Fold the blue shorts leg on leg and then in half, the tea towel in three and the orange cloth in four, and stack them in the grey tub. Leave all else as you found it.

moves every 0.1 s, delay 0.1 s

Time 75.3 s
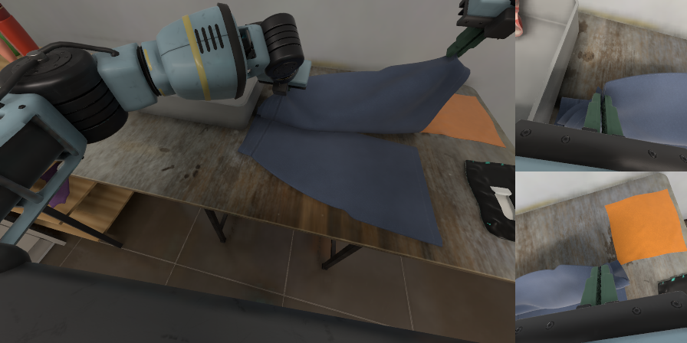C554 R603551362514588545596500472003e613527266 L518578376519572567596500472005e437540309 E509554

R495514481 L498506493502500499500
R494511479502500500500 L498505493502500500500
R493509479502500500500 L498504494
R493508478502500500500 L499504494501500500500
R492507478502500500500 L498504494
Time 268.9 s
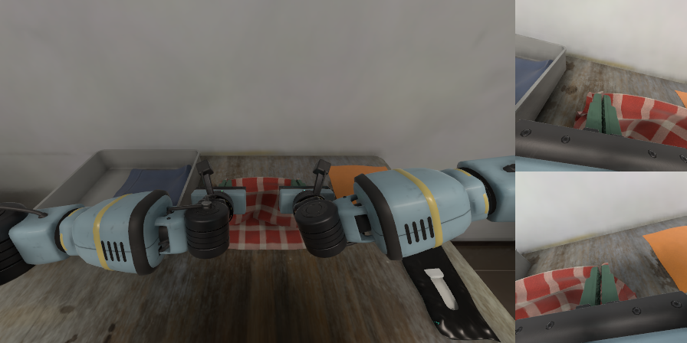C540 R524594348501541591600500499005e594540290 L478593348500541591600500500002e401567289 E500540

hold
hold
hold
hold
hold
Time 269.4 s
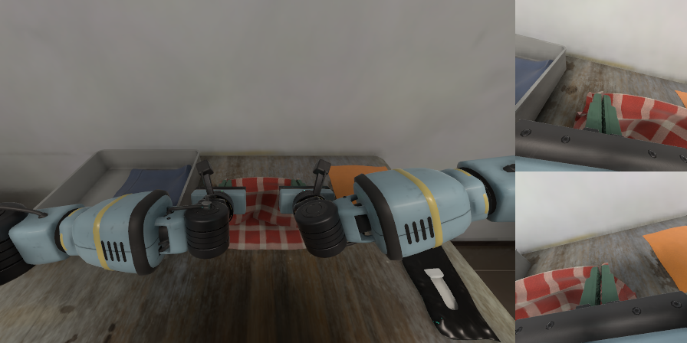C540 R524594348501541591600500499005e594540290 L478593348500541591600500500002e401567289 E500540

hold
R500493500498500500500 L500493500498500500500
R500485501496500500500 L500485499496500500500
R499476501494500500500 L500477499493500500500
R499472501493500500500 L500473500492500500500
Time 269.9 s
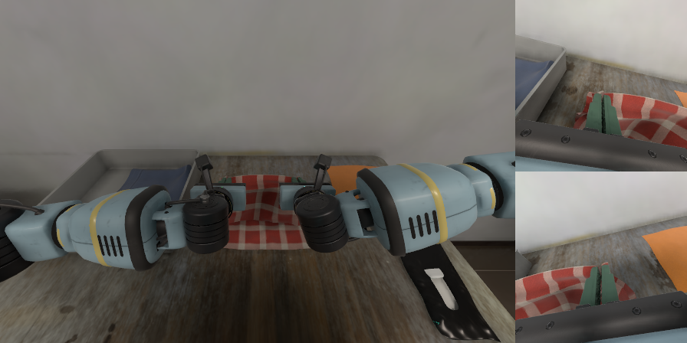C540 R524590348501543590600500499005e595537290 L478590348500543590600500500002e401565289 E500540

R499469501493500500500 L500470501492500500500e501478505
R500469501494500500500 L500470502493500500500e502477505
R500469501495500500500 L500469502495500500500e502479504
R500468501495500500500 L500469502497500500500e502482503
R499468500496501500500 L500469503498500500500e503482503
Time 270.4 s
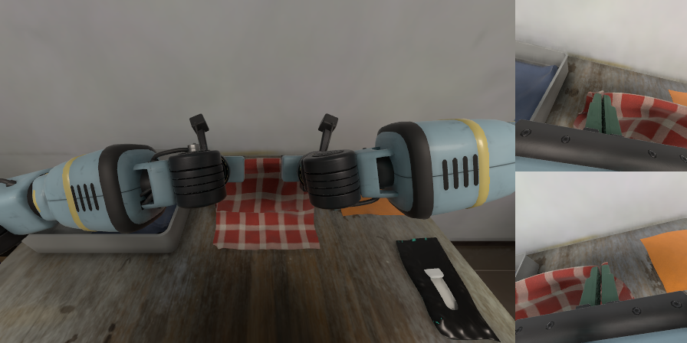C540 R524575349501553585600500499004e597526287 L478575348500555584600500499002e402555291 E500540

R499469499497501501500 L500469504499501501500e501482502
R499469498498502502500 L500468505500503501500
R500468498499504502500 L500468507501505502500
R499469497499505503500 L499468508501506502500
R499469497499505504500 L499469509501507503500
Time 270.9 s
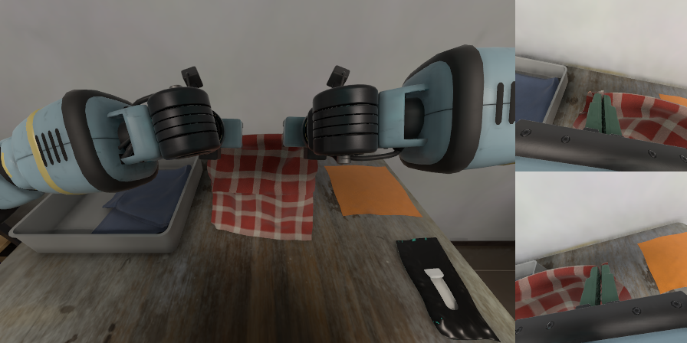C540 R524557348502557582600502496004e596516283 L478558350503556583600502495002e402546292 E500540

R500469497499507505500 L500469511501509503500e495482497
R500470496499508506500 L502471513501510504500
R499473495498509507500e492485496 L503473515502512505500
R498476494498509508500 L504476516502513505500
R496480494497510508500 L504480517502514505500
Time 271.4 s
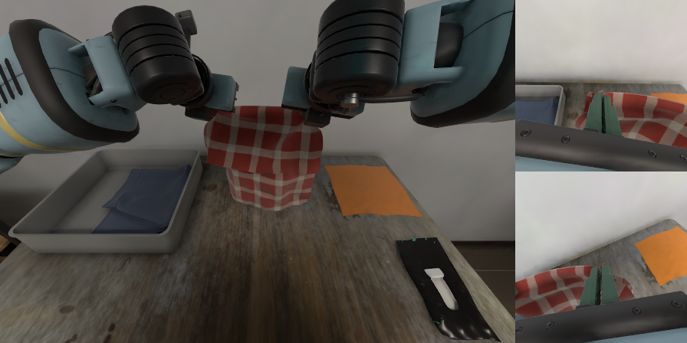C540 R523541346506560580598512483004e594509281 L479542357513555583597509478002e401537291 E500540

R496483495497510508500 L505482517501514505500
R495486496497510508500 L505485516501514505500
R495487496498510508500 L506487515502514505500
R494488496498510508500 L505488515502513505500
R494489496497509508500 L505489515502513505500
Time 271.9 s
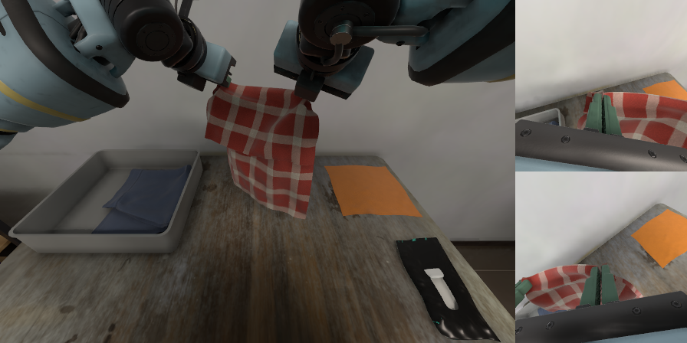C540 R521533343511565575591524466004e589504281 L481533365528555579588518457002e402534291 E500540

R494491497497510508500 L506491515502514505500
R494493499497510507500 L506492515501514505500
R493493499497510507500 L505493514501513505500
R492494499498510508500 L506493513502513505500
R492494500498510508500 L507494513502514506500
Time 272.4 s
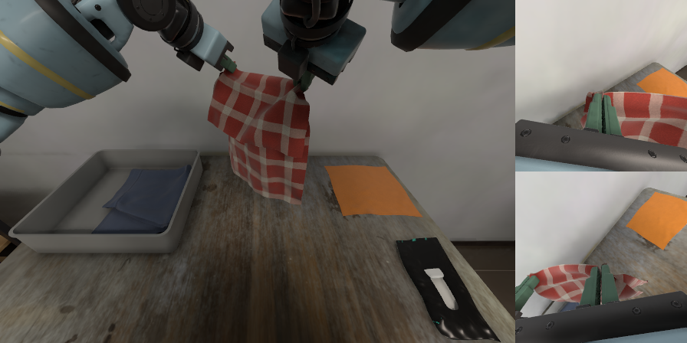C540 R518528342514570570579534449004e582502282 L484528373541556571573527437002e407532292 E500540

R492494500497509508500 L508494513502514506500
R492494500497509508500 L509494513502513505500
R491495500497510508500 L510494512502513505500
R490496500498510508500 L511496512501513506500
R489496500498510508500 L511497512501514506500
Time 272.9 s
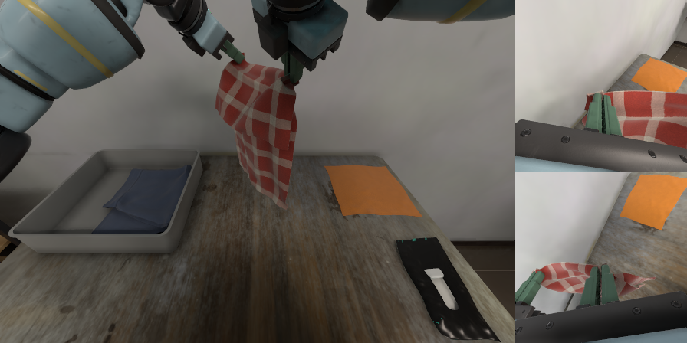C540 R513524342516577562561543433004e575501283 L489524381554559560549536421002e417529295 E500540

R489497500497510508500 L511497511502514506500
R489498500497509508500 L511497510502513505500
R491500500498507506500 L509499508502510504500
R494500500499505504500 L507500505501507503500
R497500500500503502500 L502501502
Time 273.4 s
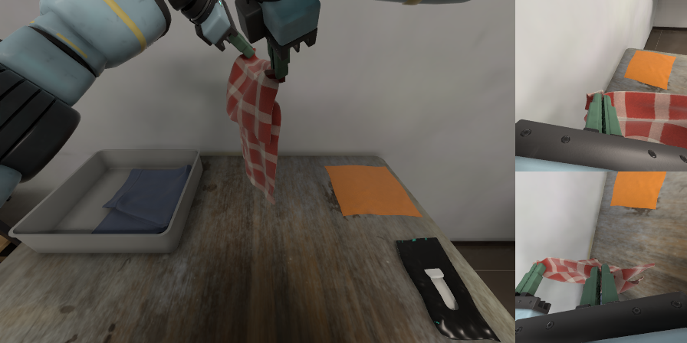C540 R507523342515581557543546422004e568501284 L494523386561563548527541413002e436522295 E500540

R499500500500501501500
hold
hold
hold
hold
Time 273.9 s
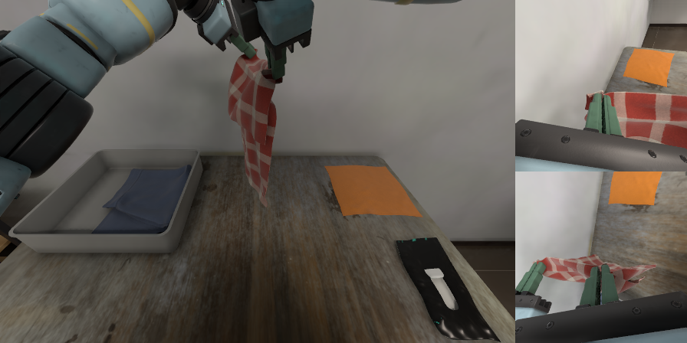C540 R506523342514582555539547421004e567501284 L495523387561564546523542412002e441520294 E500540

L500500500
hold
hold
hold
hold
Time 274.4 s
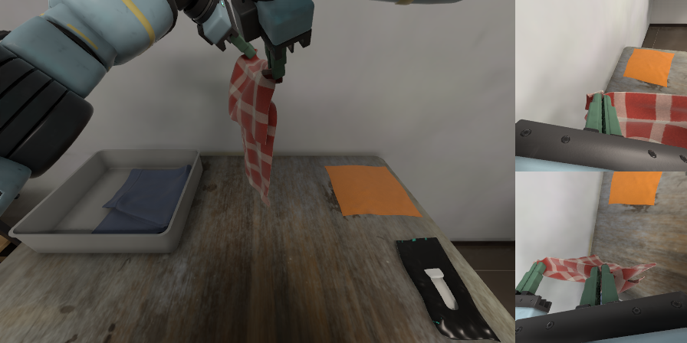C540 R506523342514582556539547421004e567501284 L495523387561564546523542412002e441520294 E500540

hold
hold
hold
hold
hold
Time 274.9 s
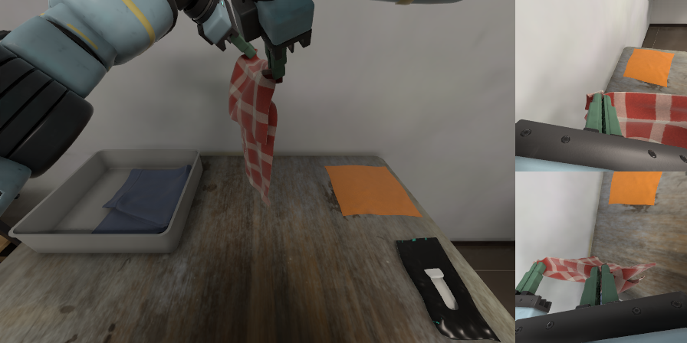C540 R506523342514582556539547421004e567501284 L495523387561564546523542412002e441520294 E500540

hold
hold
hold
hold
hold
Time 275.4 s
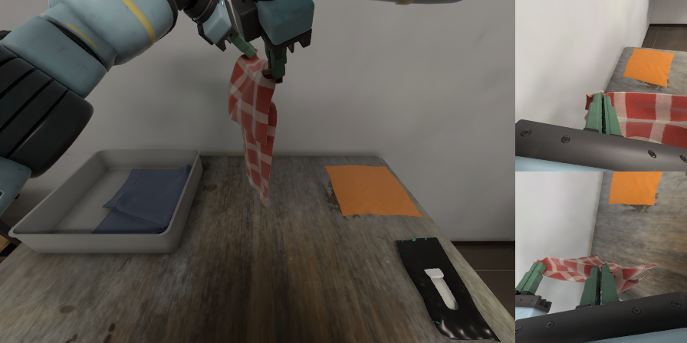C540 R506523342514582556539547421004e567501284 L495523387561564546523542412002e441520294 E500540

hold
hold
hold
hold
hold
hold
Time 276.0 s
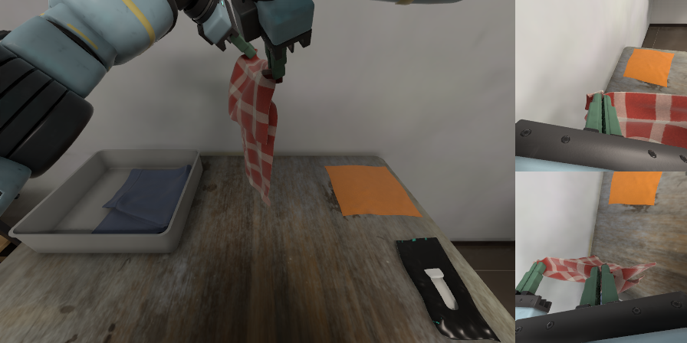C540 R506523342514582556539547421004e567501284 L495523387561564546523542412002e441520294 E500540

B500502499
B500506498
B500509497
B499512496
B499514496
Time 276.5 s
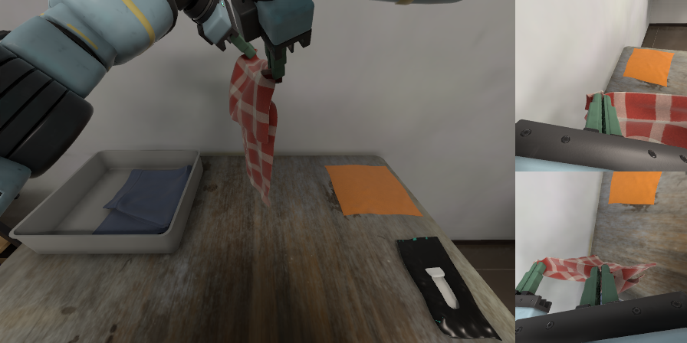C540 R506523342514582556539547421004e567501284 L495523387561564546523542412002e440520294 E500540

B499517495
B498520493
B498523492
B498526492
B498527492
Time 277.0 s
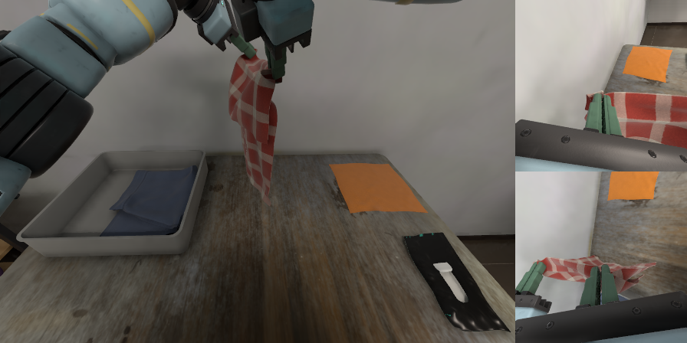C540 R506523342514582555539547421004e566501284 L495523387561564546523542412002e439520294 E500540

B498529490
B498531489
B498534489
B498535489
B498536489
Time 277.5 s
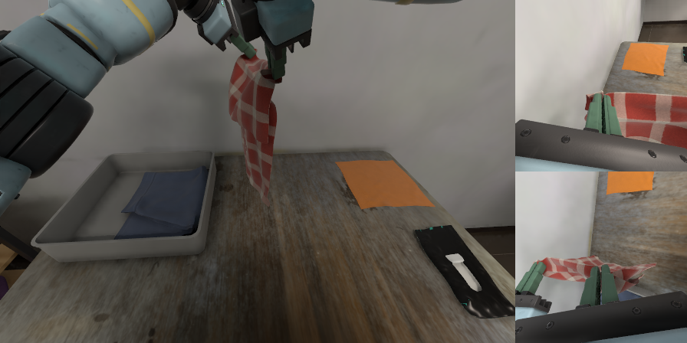C540 R506523342514582556539547421004e565501284 L495523387561564546523542412002e439520294 E500540

B497538488
B497538487
B498539487
B498540487
B497540487
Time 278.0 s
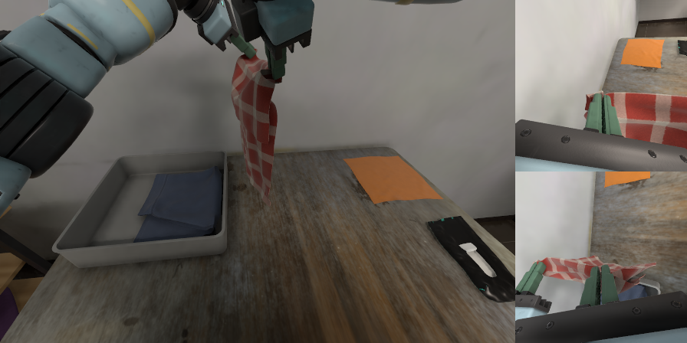C540 R506523342514582556539547421004e567501284 L495523387561564546523542412002e440520294 E500540

B497540487
B497539487
B498539487
B498539488
B498538488
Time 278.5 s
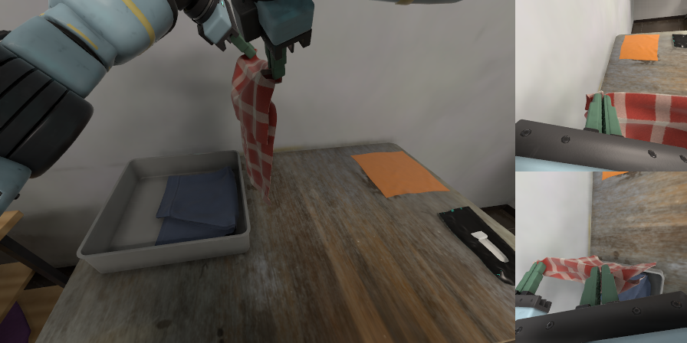C540 R506523342514582556539547421004e567501284 L495523387561564546523542412002e441520294 E500540

B497536488
B497535488
B498533489
B498532490
B498530491
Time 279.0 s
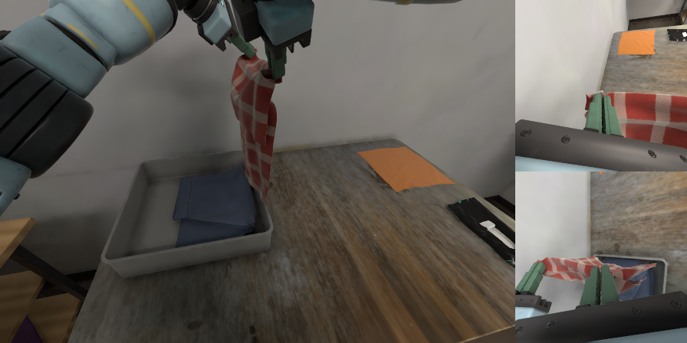C540 R506523342514582556539547421004e567501284 L495523387561564546523542412002e441520294 E500540

B498528491
B498525491
B498523492
B499520494
B499518495
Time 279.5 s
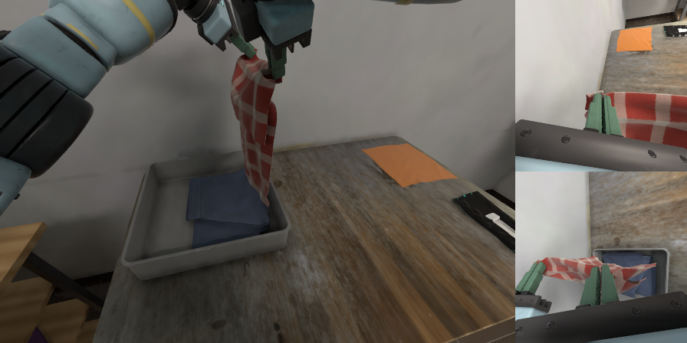C540 R506523342514582556539547421004e566501284 L495523387561564546523542412002e440520294 E500540

B499515495
B499512496
B499509497
B499506498
hold
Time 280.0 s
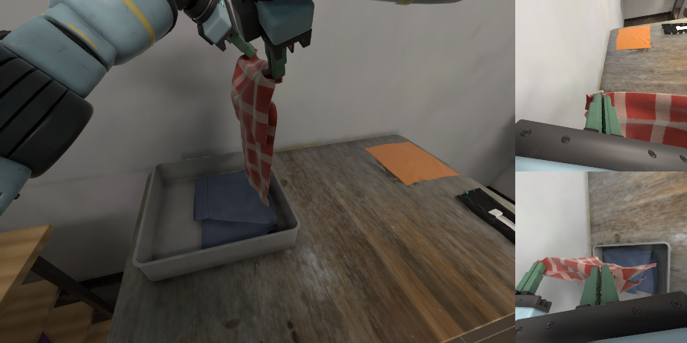C540 R506523342514582556539547421004e567501284 L495523387561564546523542412002e441520294 E500540

hold
hold
hold
hold
hold
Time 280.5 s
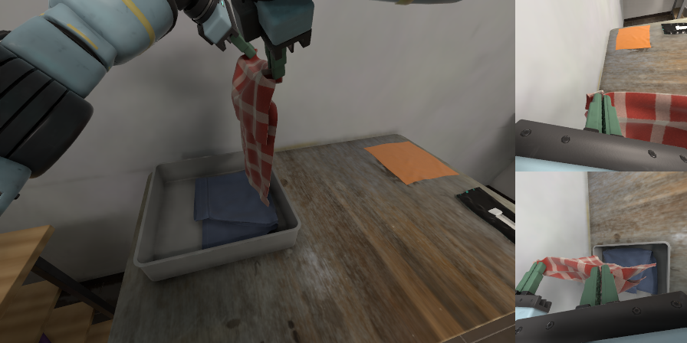C540 R506523342514582556539547421004e567501284 L495523387561564546523542412002e440520294 E500540

hold
hold
hold
hold
hold
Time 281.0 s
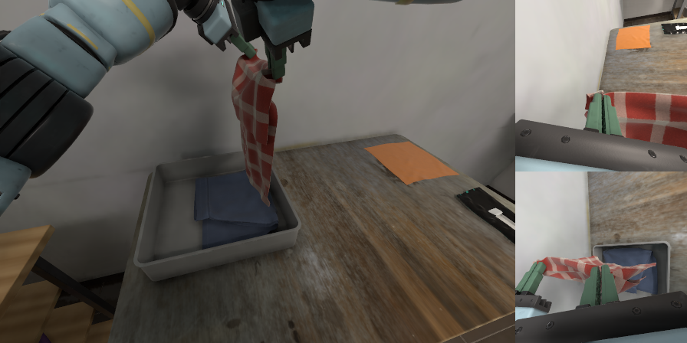C540 R506523342514582556539547421004e567501284 L495523387561564546523542412002e441520294 E500540

hold
hold
hold
hold
hold
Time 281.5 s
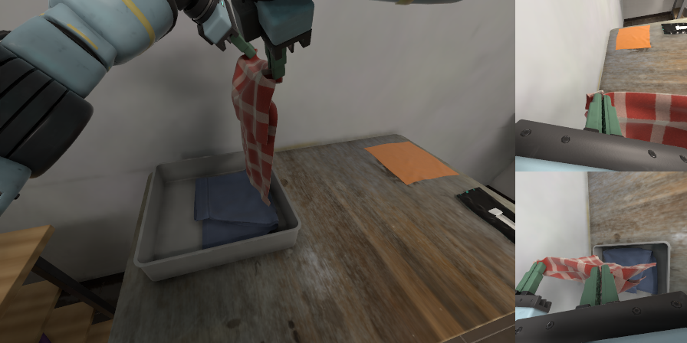C540 R506523342514582556539547421004e567501284 L495523387561564546523542412002e441520294 E500540

hold
hold
hold
hold
hold
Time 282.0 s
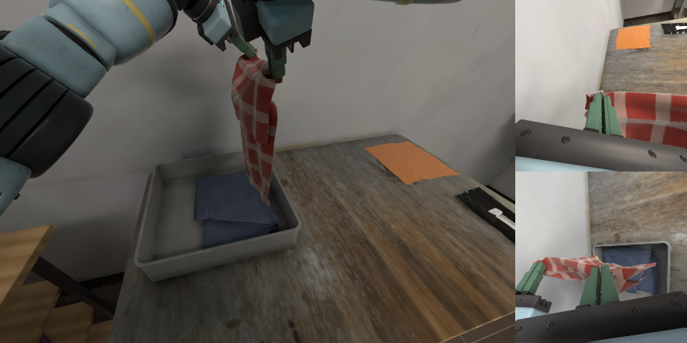C540 R506523342514582556539547421004e567501284 L495523387561564546523542412002e441520294 E500540

R503504501 L503504501
R506509501 L506508501
R510514503500501499500 L509514502
R511516503 L510517503
R511519503501501499500 L510519503
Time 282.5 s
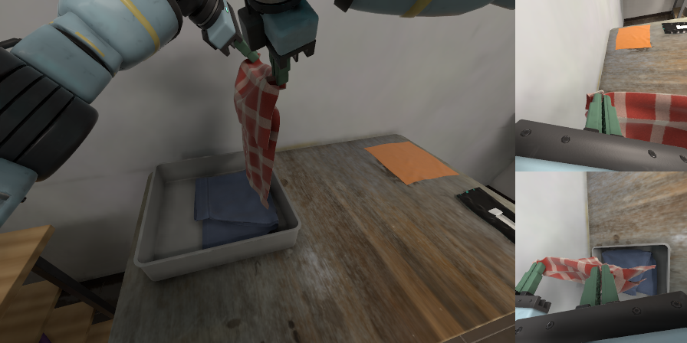C540 R509526342515582556539547421004e570503285 L497527387561564546523542412002e441522295 E500540

R510520502 L508520502
R507521501500500499500 L505522501
R504522501500501499500 L503522501
R501523501500501499500 L501522500
R500522501501500499500 L500521500
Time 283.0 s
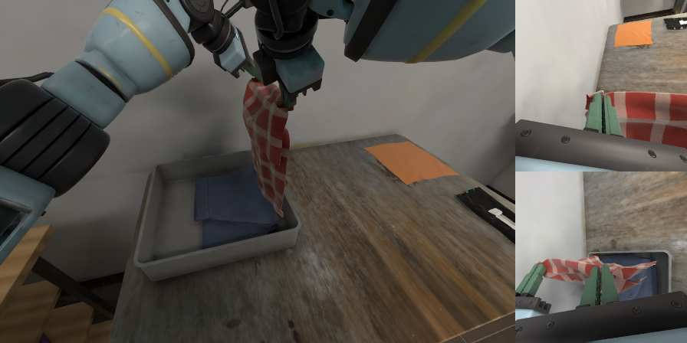C540 R513536343517581556539547421004e575507287 L501536388561564546523542412002e438530297 E500540

R500522500501500499500 L500522500500501500500
R500521499500501499500 L499522499
R495519499 L495520498
R488517497 L489517498
R483513496500499501500 L484513496e477509499
